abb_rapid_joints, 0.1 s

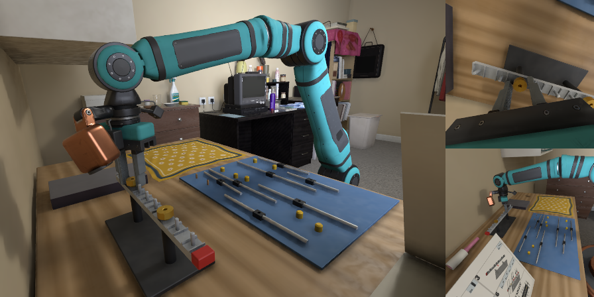R joints 17 25 77 0 78 -33, 868 -243 109, -1 0 -100, -29 96 0, 33. Base. Camera 1112 200 303, -75 -60 -27, -62 79 -3
MoveAbsJ [16.7,25.2,76.9,-0.3,77.9,-33.4], vmax, fine, tool0;
g_MoveTo 32.6;
Set_base [0.0,0.0,0.0];

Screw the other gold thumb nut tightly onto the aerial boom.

MoveAbsJ [16.7,25.2,76.8,-0.2,78.0,-33.4], vmax, fine, tool0;
g_MoveTo 29.6;
Set_base [0.0,0.1,0.0];
